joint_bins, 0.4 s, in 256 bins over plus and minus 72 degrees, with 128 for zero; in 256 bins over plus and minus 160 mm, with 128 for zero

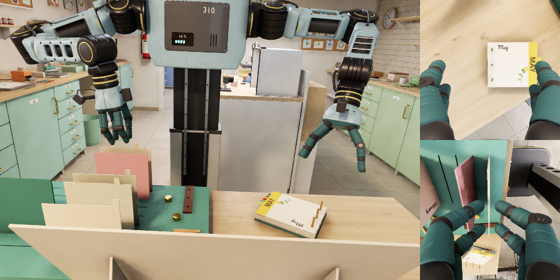R joints 40 64 -57 130 -107 85 60, 343 -183 187, -4 17 -98, -100 0 4, 13, tips 19 -15 131, 19 14 131, -19 14 131, -19 -14 131. L joints 67 92 -91 119 -99 44 -95, 426 347 180, 36 -23 -91, -54 -84 0, 112, tips 18 66 131, 19 -66 131, -19 -66 131, -19 66 131. Torso joints 834. Base. Camera 1062 40 441, -94 2 -33, 0 100 4

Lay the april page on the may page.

124 127 125 125 122 123 126 28 128 128 128 128 128 128 128 128 128 128 128 128 128 128 128 128 128 128 128 255 128 128 128 128 128 128 128 128 128 128 128 128 128 128 128 128
